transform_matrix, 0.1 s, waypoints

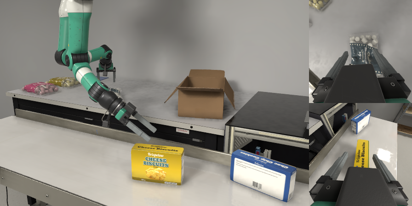R 187 -401 177, 67 -42 -60, -54 -84 0, 80. L 180 422 223, 11 62 -78, 99 -16 0, 80. Base. Camera -134 -1379 581, 32 91 -27, 94 -33 -1
right matrix: 0.509 -0.536 0.673 0.187 -0.326 -0.844 -0.425 -0.401 0.796 -0.003 -0.605 0.177; gripper: 0.080
left matrix: 0.123 0.987 0.105 0.180 0.769 -0.162 0.619 0.422 0.628 0.005 -0.778 0.223; gripper: 0.080
base: 0.000 0.000 0.000

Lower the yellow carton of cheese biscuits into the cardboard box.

right matrix: 0.524 -0.544 0.656 0.182 -0.340 -0.839 -0.425 -0.413 0.781 -0.001 -0.624 0.180
left matrix: 0.123 0.987 0.105 0.180 0.768 -0.162 0.619 0.422 0.628 0.004 -0.778 0.223
